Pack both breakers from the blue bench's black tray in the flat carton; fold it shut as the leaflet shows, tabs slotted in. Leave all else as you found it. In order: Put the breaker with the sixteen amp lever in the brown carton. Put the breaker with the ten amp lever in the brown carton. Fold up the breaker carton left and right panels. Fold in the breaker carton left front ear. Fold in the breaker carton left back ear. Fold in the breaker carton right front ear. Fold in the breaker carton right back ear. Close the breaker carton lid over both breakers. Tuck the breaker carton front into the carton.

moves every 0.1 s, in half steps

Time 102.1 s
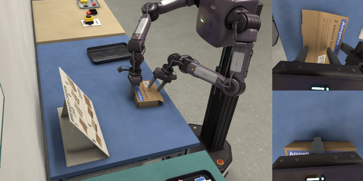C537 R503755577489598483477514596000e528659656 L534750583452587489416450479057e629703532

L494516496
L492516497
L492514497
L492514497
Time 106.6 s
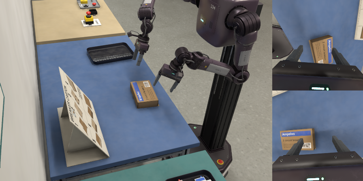C537 R508723617473593476477518596089e532643705 L544726554463593501407463502089e647708571

R504496502
hold
R502498500 L504498500
hold
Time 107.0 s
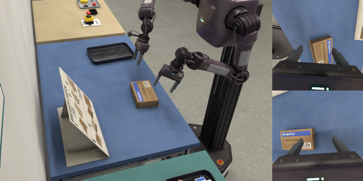C537 R508723617473593476477517596089e533643706 L544726553463593501407463502089e647708571

hold
hold
hold
hold
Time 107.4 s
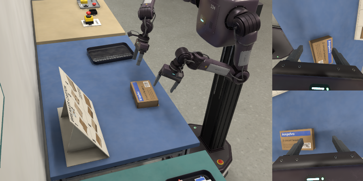C537 R508723617473593476477517596089e533643706 L544726553463593501407463502089e647708571

hold
hold
hold
hold
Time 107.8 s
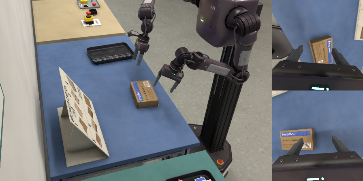C537 R508723617473593476477517596089e533643706 L544726553463593501407463502089e647708571

done
